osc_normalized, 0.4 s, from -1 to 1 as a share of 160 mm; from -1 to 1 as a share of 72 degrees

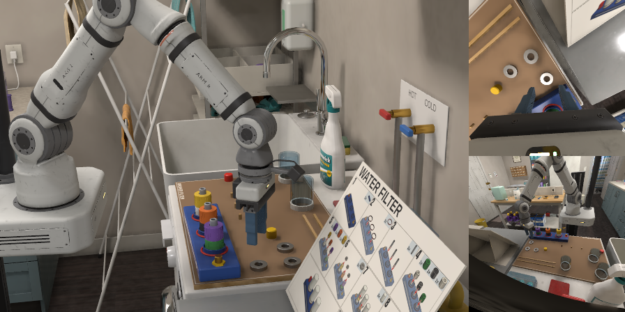R 537 -261 92, 0 0 -100, -39 -92 0, 48. Base. Camera 450 -1549 708, 3 94 -33, 100 -5 -3

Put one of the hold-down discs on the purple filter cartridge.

[0.015, -0.006, -0.240, 0.000, 0.000, 0.000, 0.13, 0.000, 0.000, 0.000]
